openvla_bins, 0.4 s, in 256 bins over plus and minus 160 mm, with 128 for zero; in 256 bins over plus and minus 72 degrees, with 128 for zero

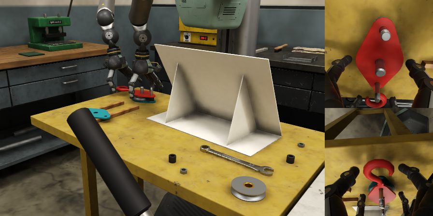R -184 -94 1437, 20 97 13, 65 -23 72, 72, tips 0 -46 145, 23 101 130, 0 44 147, -23 102 130. L -87 -68 1360, -2 95 32, -65 23 -72, 100, tips 0 60 145, 23 -101 130, 0 -58 147, -23 -102 130. Base. Camera 1263, 0 -95 -32

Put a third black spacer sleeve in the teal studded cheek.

127 120 126 128 128 128 146 128 128 128 128 129 128 128 128 128 128 128 128 129 117 124 128 129 127 203 128 128 128 128 128 128 128 128 128 128 128 128 128 128 128
